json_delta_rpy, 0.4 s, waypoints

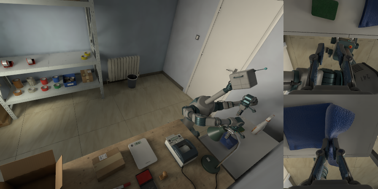R 503 -22 911, 5 1 -100, 21 -98 0, 7. L 330 259 988, 9 2 -100, 20 -98 0, 30. Base. Camera 936 -1110 1941, -73 27 -63, 27 96 9

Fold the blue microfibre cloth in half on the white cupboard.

{"right": {"position": {"x": -16.9, "y": 81.2, "z": -29.9}, "rotation": {"roll": 0.2, "pitch": -0.1, "yaw": 0.0}, "grip": 0.05}, "left": {"position": {"x": -0.1, "y": 0.1, "z": 0.1}, "rotation": {"roll": -0.1, "pitch": 0.0, "yaw": 0.0}}, "base": {"forward": -0.1, "left": -0.1, "turn_left": 0.0}}
